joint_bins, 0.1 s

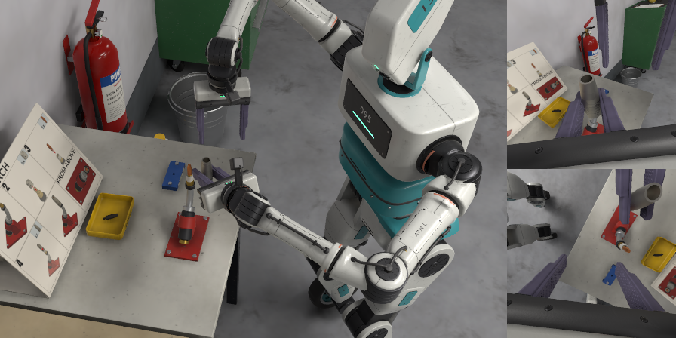R joints 136 33 -122 98 -54 83 156, 445 -169 300, 1 0 -100, 97 -24 1, 91. L joints 81 31 -78 89 122 -42 -44, 527 -85 284, 9 -90 -42, -100 -10 0, 26. Torso joints 374. Base. Camera 915 984 1516, -30 -61 -73, -91 41 3

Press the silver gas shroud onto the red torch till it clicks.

134 135 132 144 130 129 126 206 130 117 124 121 126 133 130 0 129 128 128 128
